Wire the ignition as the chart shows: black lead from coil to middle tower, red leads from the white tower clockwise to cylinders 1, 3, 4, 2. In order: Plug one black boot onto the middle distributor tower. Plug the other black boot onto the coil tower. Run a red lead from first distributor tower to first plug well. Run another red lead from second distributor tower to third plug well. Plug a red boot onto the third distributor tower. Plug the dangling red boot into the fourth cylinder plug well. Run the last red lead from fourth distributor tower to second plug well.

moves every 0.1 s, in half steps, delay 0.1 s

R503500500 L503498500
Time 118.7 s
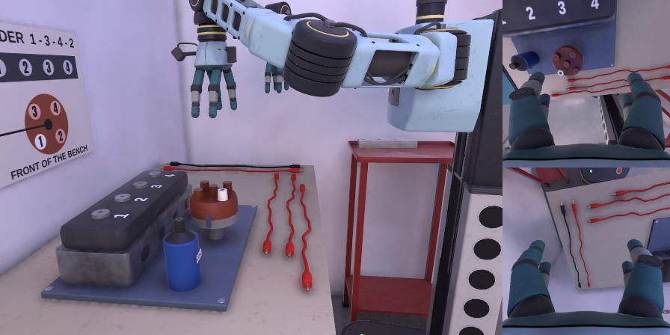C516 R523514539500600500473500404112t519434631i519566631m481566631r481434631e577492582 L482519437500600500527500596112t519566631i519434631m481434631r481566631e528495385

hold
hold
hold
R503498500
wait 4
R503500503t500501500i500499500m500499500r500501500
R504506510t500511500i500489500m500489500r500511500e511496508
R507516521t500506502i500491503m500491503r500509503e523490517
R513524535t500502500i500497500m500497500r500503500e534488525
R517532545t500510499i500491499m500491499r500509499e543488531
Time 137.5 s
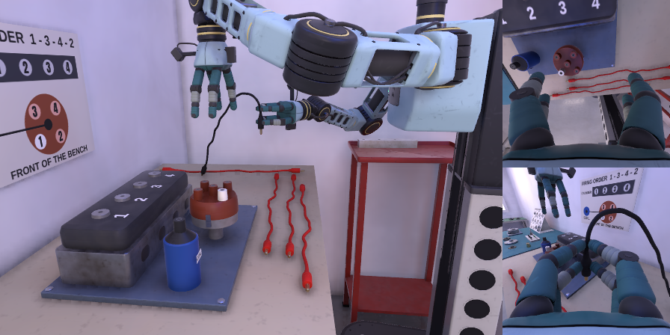C516 R509530492421500439439500579003t519492632i519511631m481512630r481487630e610548574 L482519437500600500527500596112t519566631i519434631m481434631r481566631e528495384

B501506500
B501506500
B501507500
B501508500
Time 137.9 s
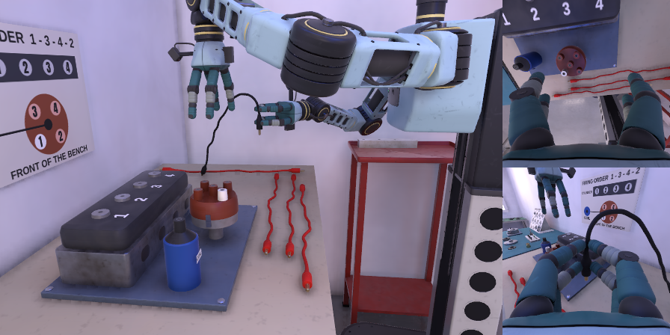C516 R508530490421500439439500579003t519492632i519511631m481512630r481487630e609548572 L481519435500600500527500596112t519566631i519434631m481434631r481566631e527495382

B501509500
B501509500
B501510501
B502510501
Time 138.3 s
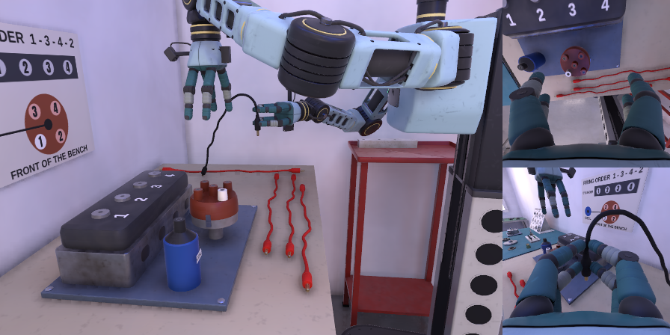C516 R507530486421500439439500579003t519492632i519511631m481512630r481487630e607548569 L480519431500600500527500596112t519566631i519434631m481434631r481566631e525495379

B502511500
B501511500
B501511500
B502511500
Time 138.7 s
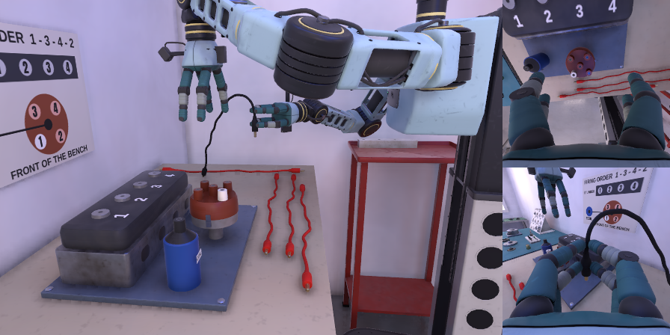C516 R505530481421500439439500579003t519492632i519511631m481512630r481487630e605548564 L478519426500600500527500596112t519566631i519434631m481434631r481566631e523495374

B502512500
B501512500
B501511500
R503498500 B502511500
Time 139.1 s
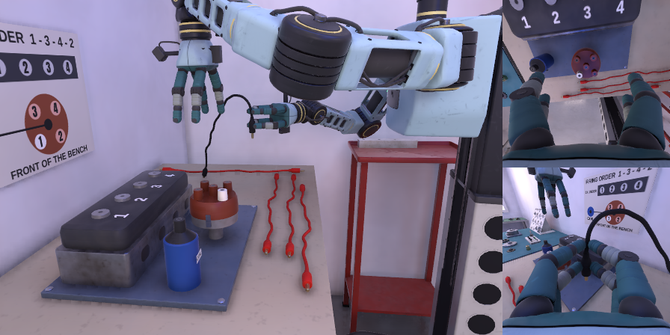C516 R503530477421500439439500579003t519492632i519511631m481512630r481487630e603548559 L476519422500600500527500596112t519566631i519434631m481434631r481566631e522495369

B502511501
B501510500
B501509500
B501509500
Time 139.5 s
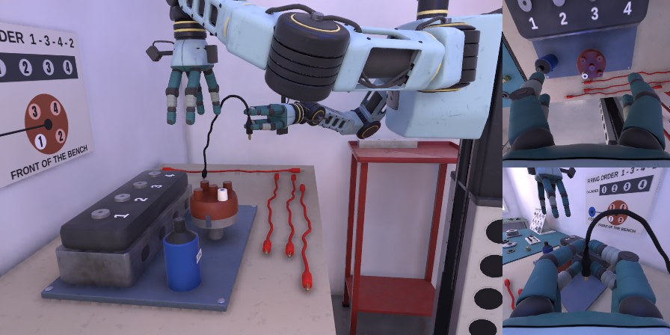C516 R501531474421500439439500579003t519492632i519511631m481512630r481487630e602547556 L474519419500600500527500596112t519566631i519434631m481434631r481566631e520495366

B501509501
B501508500
B501507500
B501507500
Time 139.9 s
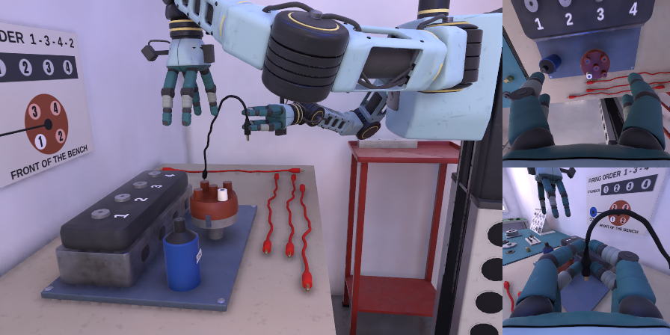C516 R500530470421500439439500579003t519492632i519511631m481512630r481487630e600547553 L473519415500600500527500596112t519566631i519434631m481434631r481566631e519495363

B501506500
B501505500
B501503500
B500502500
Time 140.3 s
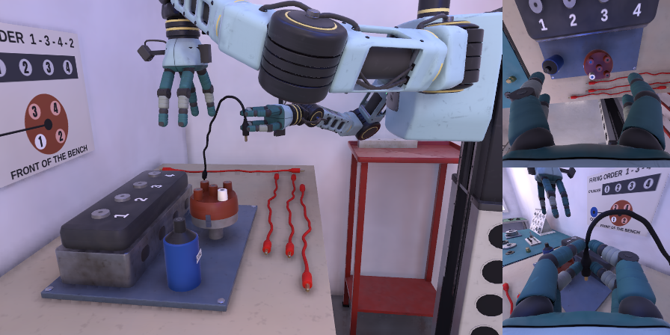C516 R499530468421500439439500579003t519492632i519511631m481512630r481487630e599547551 L472519413500600500527500596112t519566631i519434631m481434631r481566631e518495361

B500502500
hold
hold
B500501500
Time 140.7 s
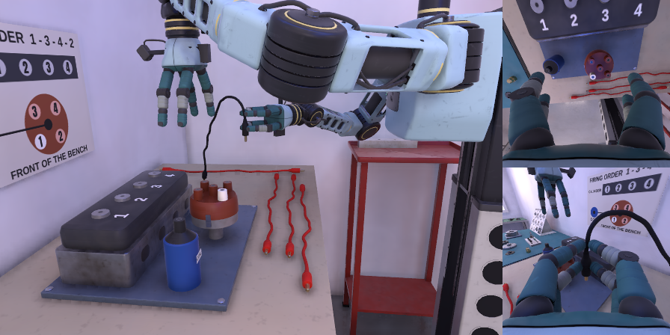C516 R499530468421500439439500579003t519492632i519511631m481512630r481487630e599548550 L472519412500600500527500596112t519566631i519434631m481434631r481566631e518495360

B500502500
B501503500
B501504500
B501505500
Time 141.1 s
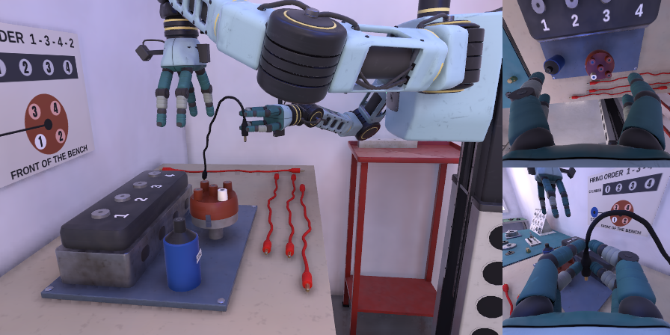C516 R498530467421500439439500579003t519492632i519511631m481512630r481487630e598547549 L471519412500600500527500596112t519566631i519434631m481434631r481566631e517495359

B500506500
B501507500
B501508500
B501509500
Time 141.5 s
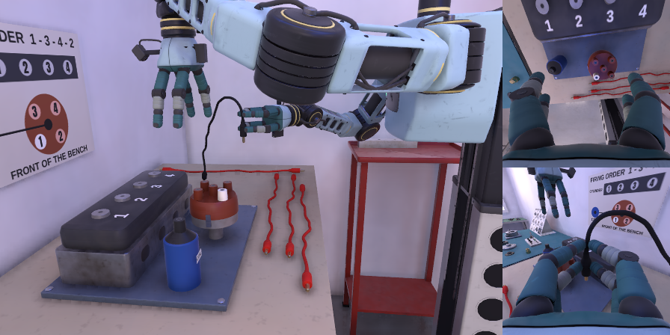C516 R497530464421500439439500579003t519492632i519511631m481512630r481487630e597547546 L470519409500600500527500596112t519566631i519434631m481434631r481566631e516495356

B501509501
B502510501
B502510500
B501511500
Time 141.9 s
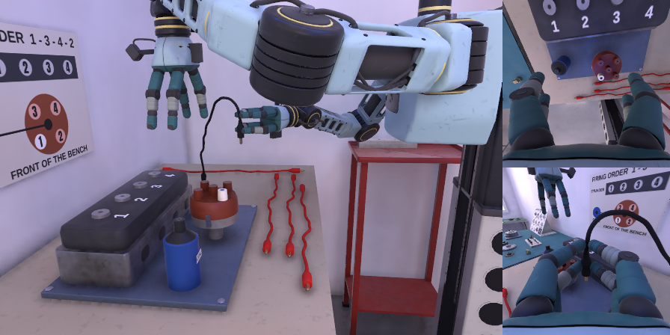C516 R496530461421500439439500579003t519492632i519511631m481512630r481487630e596547544 L469519406500600500527500596112t519566631i519434631m481434631r481566631e515495354

B501511500
B501511500
B502511500
B502511500
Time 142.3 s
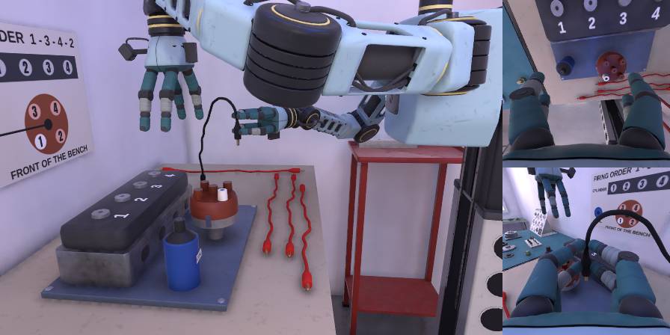C516 R494530457421500439439500579003t519492632i519511631m481512630r481487630e594548540 L467519401500600500527500596112t519566631i519434631m481434631r481566631e513495349

B502511500
B501511500
B501511501
B501511500
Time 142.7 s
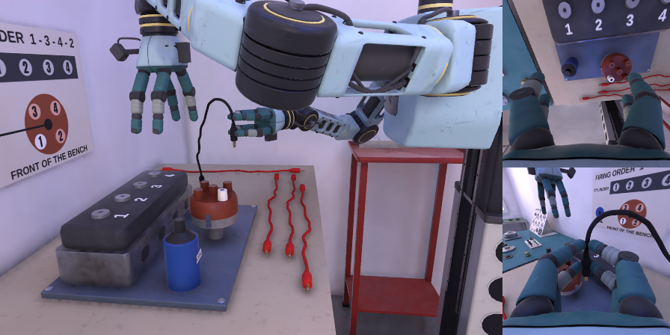C516 R492530452421500439439500579003t519492632i519511631m481512630r481487630e593547536 L465519397500600500527500596112t519566631i519434631m481434631r481566631e511495345

B502511500
B502510500
B501510501
B501509500
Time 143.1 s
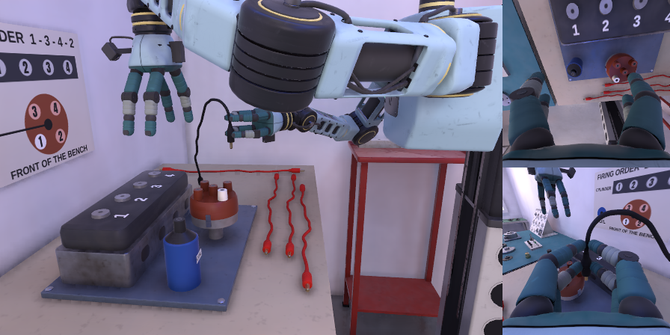C516 R490530448421500439439500579003t519492632i519511631m481512630r481487630e591547531 L463519393500600500527500596112t519566631i519434631m481434631r481566631e510495341

B501508500
B501507500
B501507500
B501506500
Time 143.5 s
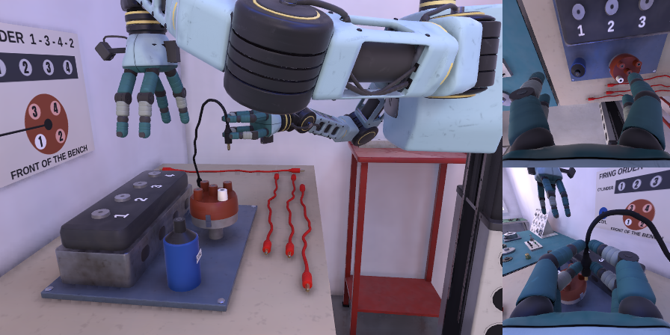C516 R489530445421500439439500579003t519492632i519511631m481512630r481487630e589548528 L462519390500600500527500596112t519566631i519434631m481434631r481566631e508495338

B501505500
B500504500
hold
B500502500
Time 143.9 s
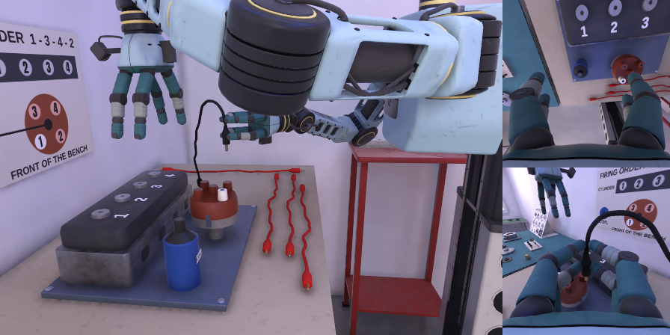C516 R488530443421500439439500579003t519492632i519511631m481512630r481487630e588548526 L461519388500600500527500596112t519566631i519434631m481434631r481566631e508495336

hold
B501504500
B501508500
B502511500
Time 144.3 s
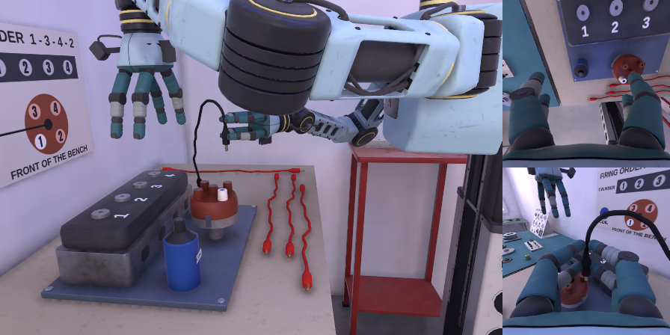C516 R488530443421500439439500579003t519492632i519511631m481512630r481487630e588548525 L461519388500600500527500596112t519566631i519434631m481434631r481566631e507495335

hold
hold
hold
hold
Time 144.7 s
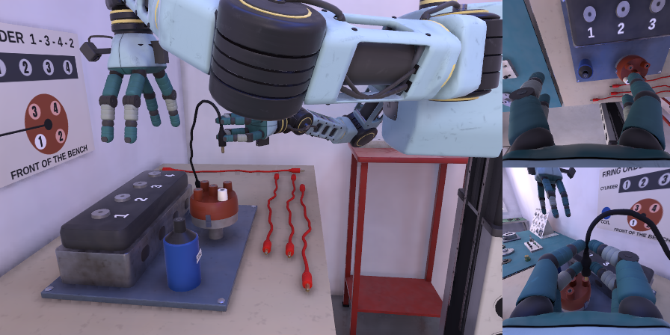C516 R487530440421500439439500579003t519492632i519511631m481512630r481487630e587547523 L460519385500600500527500596112t519566631i519434631m481434631r481566631e506495332

hold
hold
hold
hold
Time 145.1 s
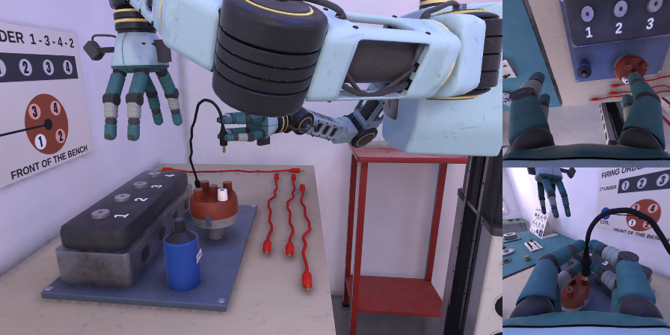C516 R487530440421500439439500579003t519492632i519511631m481512630r481487630e587547523 L460519385500600500527500596112t519566631i519434631m481434631r481566631e506495333

hold
hold
hold
hold
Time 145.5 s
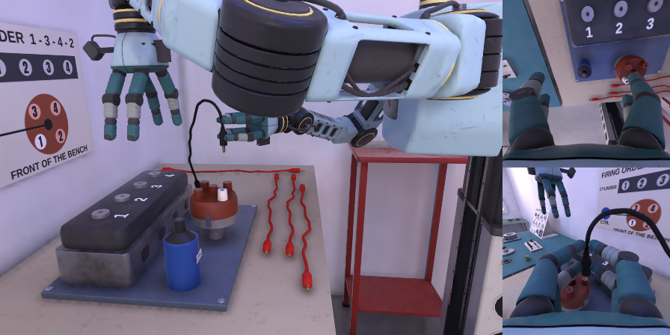C516 R487530440421500439439500579003t519492632i519511631m481512630r481487630e587548523 L460519385500600500527500596112t519566631i519434631m481434631r481566631e506495333

hold
R501500496
R500500489
R495502476e490524468
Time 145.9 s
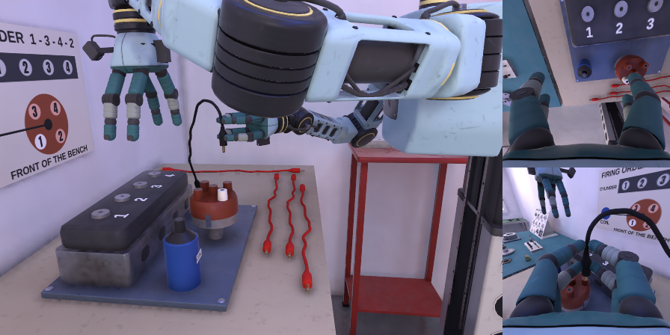C516 R487530440421500439439500579003t519492632i519511631m481512630r481487630e587548523 L460519385500600500527500596112t519566631i519434631m481434631r481566631e506495333

R491504463
R490512451e489544434
R488520444e491546424
R488530441
